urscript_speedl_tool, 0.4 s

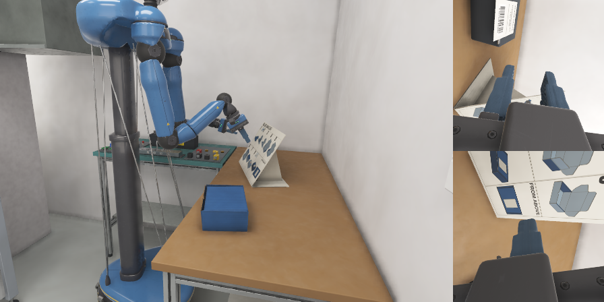R 113 283 1320, 54 84 1, 84 -54 4, 0. L 80 330 1864, 94 24 -24, 23 -97 -6, 36. Base. Camera 507, 1 25 97, 100 -3 0

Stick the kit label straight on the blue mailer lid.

speedl(in_tool([0.000, 0.000, 0.000, 0.00, 0.00, 0.00]), a=5) # right
rq_move(255) # right
speedl(in_tool([0.001, 0.000, 0.000, 0.00, 0.00, 0.00]), a=5) # left
rq_move(157) # left
set_base([0.013, 0.028, 0.000])
